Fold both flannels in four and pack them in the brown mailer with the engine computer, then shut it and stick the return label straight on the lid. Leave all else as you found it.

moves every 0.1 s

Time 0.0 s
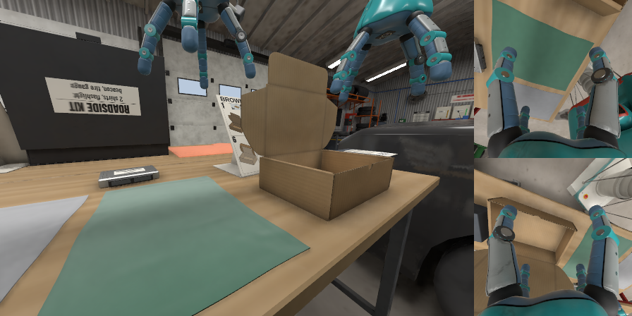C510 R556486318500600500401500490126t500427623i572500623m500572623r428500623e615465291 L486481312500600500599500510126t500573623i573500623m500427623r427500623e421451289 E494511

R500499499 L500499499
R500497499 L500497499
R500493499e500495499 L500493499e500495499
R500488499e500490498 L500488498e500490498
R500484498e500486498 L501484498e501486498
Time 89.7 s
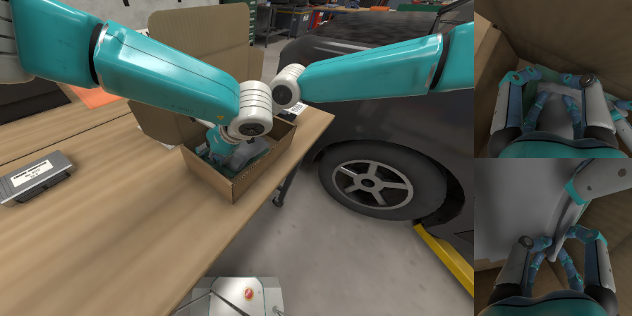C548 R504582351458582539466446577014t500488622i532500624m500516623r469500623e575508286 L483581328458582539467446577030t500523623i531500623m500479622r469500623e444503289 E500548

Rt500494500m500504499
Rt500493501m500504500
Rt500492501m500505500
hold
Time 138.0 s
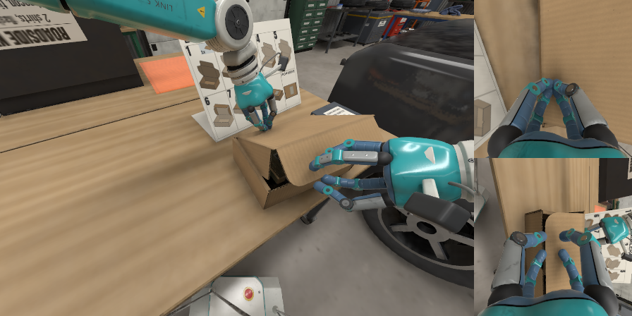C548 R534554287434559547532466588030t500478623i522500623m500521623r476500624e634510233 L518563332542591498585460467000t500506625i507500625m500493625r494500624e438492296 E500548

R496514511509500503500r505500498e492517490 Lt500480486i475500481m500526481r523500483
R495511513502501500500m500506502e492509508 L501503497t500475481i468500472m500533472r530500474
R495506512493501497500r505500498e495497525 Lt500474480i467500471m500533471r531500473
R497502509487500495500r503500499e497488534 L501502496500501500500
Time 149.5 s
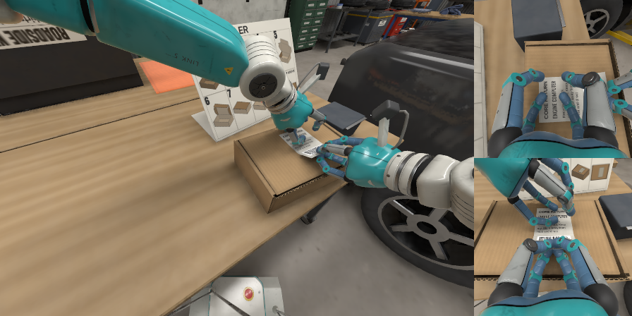C548 R547565309464550579579561497000t500494622i506500622m500506623r494500622e622491272 L541564329563573527575452454037t500527623i526500623m500476622r477500622e446493293 E500548

R500494499t500499500i501500500m500501500r499500500 Lr493500503
R500493498t500498500i502500500m500502500r498500500 Lm500494502
R500493498t500497500i503500500m500503500r497500500 Lr492500503
R501494499t500496500i503500499m500504499r497500499 Lm500493502r491500503
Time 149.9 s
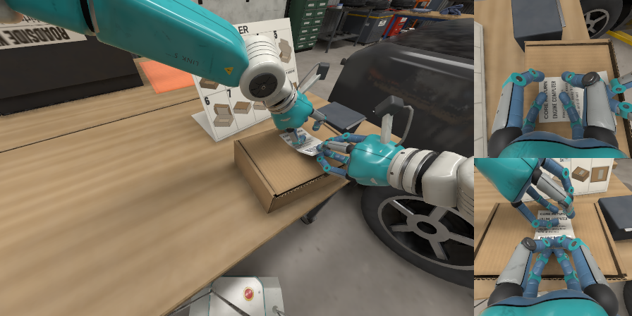C548 R547563309464550579579562497004t500492622i509500623m500509624r490500623e622490272 L542564329563573527575452455037t500527623i526500623m500476622r477500622e446493293 E500548

R502496498t500488501i512500500m500514499r488500500 Lr490500503
R506497492t500482501i518500500m500522498r479500499 L500502499m500492503
R510497486m500523498r478500499 Lr490500502
R512496481m500517497r489500500 Lr491500502
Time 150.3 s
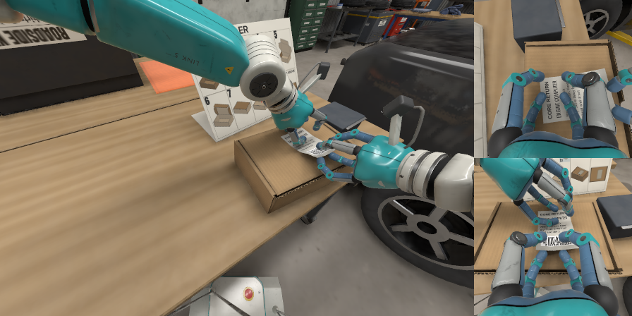C548 R548562306464550579579562497037t500476623i523500623m500527622r474500622e624490270 L542563329563573527575452454038t500527623i526500623m500475623r474500623e446493293 E500548

R514495480m500504500r498500501 Lm500492502r491500502
R521492481m500497501e517489484 L499502498
R529489484t500499500m500494502e521481480 L500501496
R535487493e523473477 L504501488m500492502
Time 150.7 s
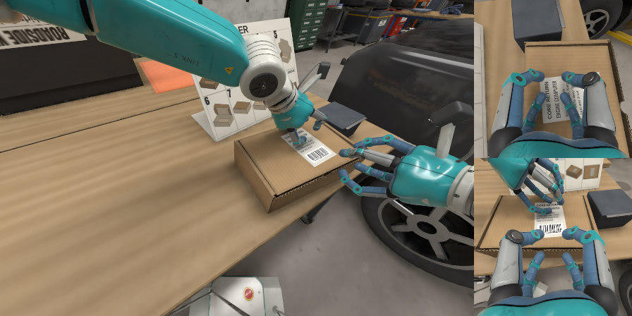C548 R557559298464550579579561497044t500473623i528500623m500530622r471500623e631485262 L542563329563573527575452454039t500527623i526500623m500474623r473500624e446493293 E500548

R540486501 L508502478m500492502r491500501
R541486506 L511502473
R540487507 L511502473r493500501
R533490505 L510502476m500495501r495500501
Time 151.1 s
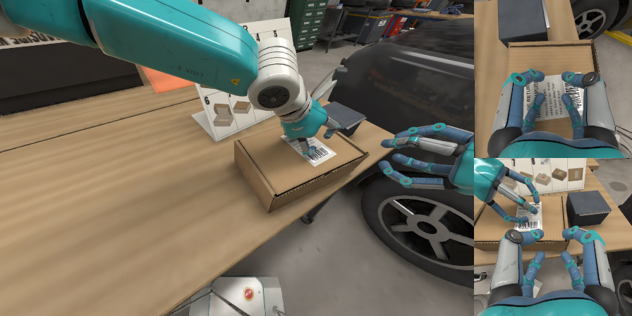C548 R574553300464550579579562497042t500472623i528500623m500528623r472500623e640471250 L546563320563573528575453454042t500527623i526500623m500471624r470500624e447496292 E500548

R524493503 L509503479
R513496501 L507504485m500496501r497500501
L504504492m500496501r497500501
L501504495m500497501r497500501
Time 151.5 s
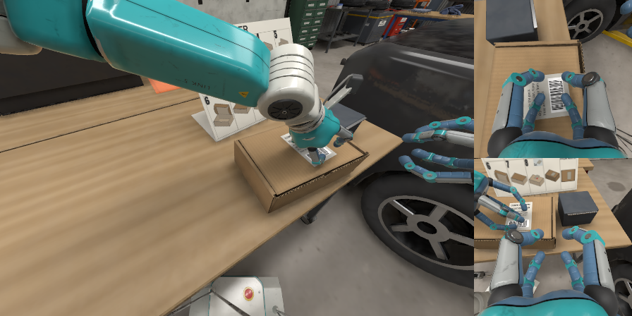C548 R581552300464550579579562497042t500472623i528500623m500528623r472500623e642467245 L548563315562573528575453454041t500527623i526500623m500472623r471500623e448499291 E500548

L500502496r497500501
L498491495r497500501e496493504
L493479494
L481471493m500501500r501500500
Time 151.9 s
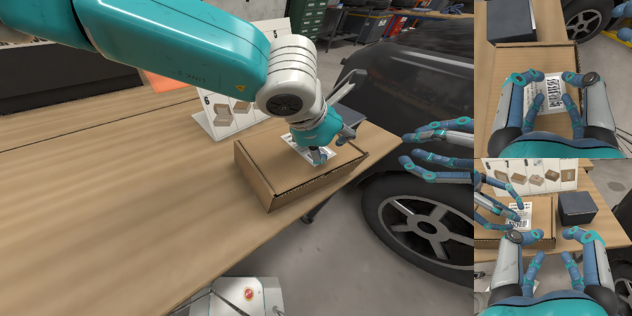C548 R581552300464550579579562497042t500472623i528500623m500528623r472500623e642467245 L547560313562573527575453454044t500527623i526500623m500470624r470500624e445496292 E500548

L468471488m500503499r503500499
L460474485m500504499r504500499
L457477483
L455479482
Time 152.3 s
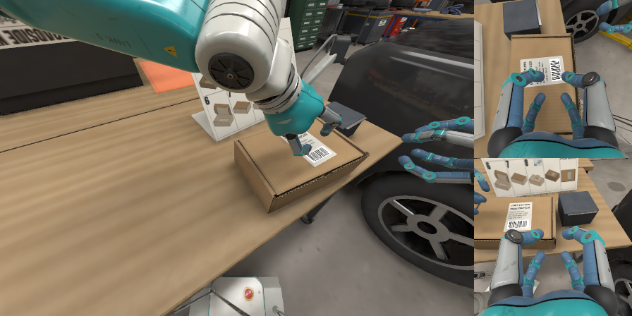C548 R581552300464550579579562497042t500472623i528500623m500528623r472500623e642468245 L531549307563573527575452455041t500527623i526500623m500473623r473500623e427492296 E500548

L455479482e454487499
L456479482e456484497
L459480483
L466483486
